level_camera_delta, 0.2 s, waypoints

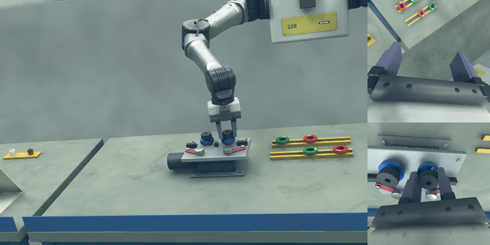R 41 598 1436, 0 100 0, 100 0 1, 33. L 496 233 1540, -50 86 -9, -56 -25 79, 94. Camera 710, -6 35 93, 99 16 0

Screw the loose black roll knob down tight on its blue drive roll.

R500500500500570500492 L500500500
